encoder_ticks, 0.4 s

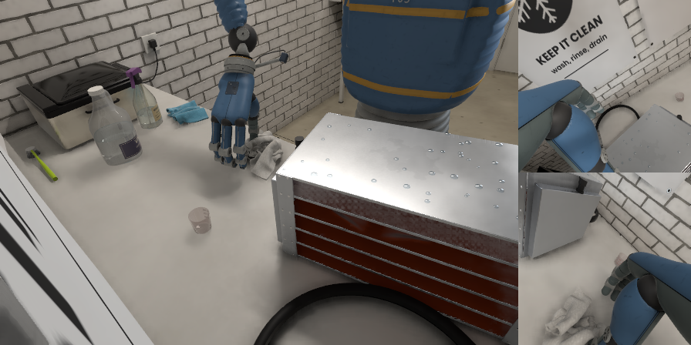R joints 115 28 26 114 19 27 -67, 635 -186 63, 0 0 -100, 91 42 -1, 98, tips 26 8 197, 37 132 200, 7 132 200, -22 133 194. L joints 153 56 54 116 -83 -71 54, 598 322 546, 0 0 -100, -100 0 0, 154, tips 26 17 196, 37 -167 198, 7 -168 200, -22 -169 194. Torso joints 329. Camera 1143 449 595, -52 -60 -61, -70 71 -11
3353,2362,2341,3342,2263,2352,1288,98,26,8,197,37,132,200,7,132,200,-22,133,194,3789,2687,2658,3369,1101,1240,2665,154,26,17,196,37,-167,198,7,-168,200,-22,-169,194,329

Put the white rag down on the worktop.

3442,2346,2311,3378,2307,2320,1291,89,26,17,198,37,133,199,7,132,200,-22,133,194,3790,2688,2657,3369,1100,1240,2665,154,26,17,196,37,-167,198,7,-168,200,-22,-169,194,329
